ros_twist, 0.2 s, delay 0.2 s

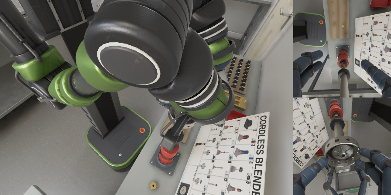R 480 -71 1163, -15 42 -90, -98 -16 9, 55, tips 0 -36 145, 12 41 147, -12 31 146. L 457 42 1123, 0 0 -100, 100 2 0, 73, tips 0 45 146, 12 -45 147, -12 -44 147. Base. Camera 521 -265 1434, -38 47 -79, 78 63 0

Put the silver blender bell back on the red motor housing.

right_twist: {linear: {x: -0.001, y: 0.000, z: -0.024}, angular: {x: 0.00, y: 0.00, z: 0.00}}
right_gripper: {position: 0.039}
right_thumb: {thumb_x: 0.000, thumb_y: 0.000, thumb_z: 0.000}
right_index: {index_x: 0.000, index_y: 0.000, index_z: 0.000}
right_middle: {middle_x: 0.000, middle_y: 0.000, middle_z: 0.000}
left_twist: {linear: {x: 0.000, y: 0.000, z: 0.000}, angular: {x: 0.00, y: 0.00, z: 0.00}}
left_gripper: {position: 0.073}
left_thumb: {thumb_x: 0.000, thumb_y: 0.000, thumb_z: 0.000}
left_index: {index_x: 0.000, index_y: 0.000, index_z: 0.000}
left_middle: {middle_x: 0.000, middle_y: 0.000, middle_z: 0.000}
cmd_vel: {linear: {x: 0.000, y: 0.000}, angular: {z: 0.00}}
